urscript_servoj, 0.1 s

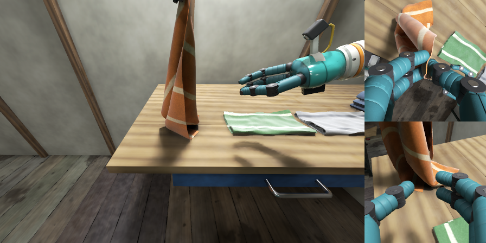R joints 72 79 -87 105 1 24 162, 492 -158 980, 35 86 -38, 93 -35 6, 26, tips 0 -22 145, 12 20 147, -12 21 147. L joints 102 36 -55 82 -93 98 8, 511 4 1153, 24 -14 -96, 47 -85 24, 0, tips 0 6 146, 12 -3 147, -12 -5 146. Torso joints 487. Base. Head 0 32. Camera 198 0 1066, 85 0 -53, 0 -100 0
servoj([1.2645, 1.3861, -1.5177, 1.8302, 0.0143, 0.4207, 2.8280]) # right
rq_move(203) # right
set_thumb([0.000, -0.022, 0.145]) # right
set_index([0.012, 0.020, 0.147]) # right
set_middle([-0.012, 0.021, 0.147]) # right
servoj([1.7796, 0.6261, -0.9640, 1.4357, -1.6218, 1.7185, 0.1390]) # left
rq_move(255) # left
set_thumb([0.000, 0.006, 0.146]) # left
set_index([0.012, -0.003, 0.147]) # left
set_middle([-0.012, -0.005, 0.146]) # left
set_torso([0.487])
set_base([0.000, 0.000, 0.0000])
set_head([-0.0015, 0.5581])

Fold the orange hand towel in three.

servoj([1.3946, 1.2605, -1.6301, 1.6098, 0.0563, 0.6185, 2.7769]) # right
rq_move(202) # right
set_middle([-0.012, 0.022, 0.146]) # right
servoj([1.7810, 0.6276, -0.9624, 1.4378, -1.6211, 1.7188, 0.1401]) # left
set_thumb([0.000, -0.009, 0.138]) # left
set_index([0.012, 0.009, 0.141]) # left
set_middle([-0.012, 0.006, 0.141]) # left
set_head([-0.0015, 0.5564])
